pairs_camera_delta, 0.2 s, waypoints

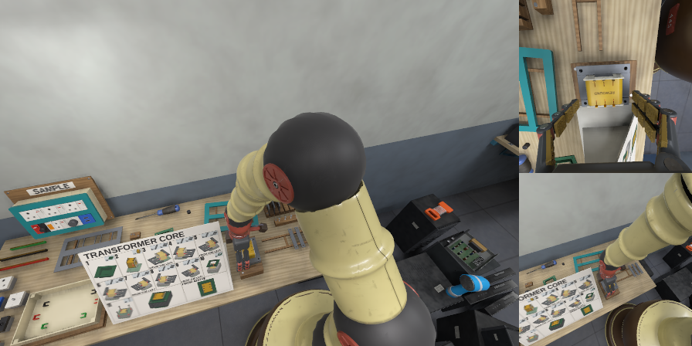R -76 303 824, -6 68 73, 26 72 -64, 106. Base. Camera 1669, 0 -66 -75

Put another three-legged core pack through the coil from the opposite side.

position x=+1 y=-12 z=-12 | base forward=+0 left=+0 turn_left=+0.0
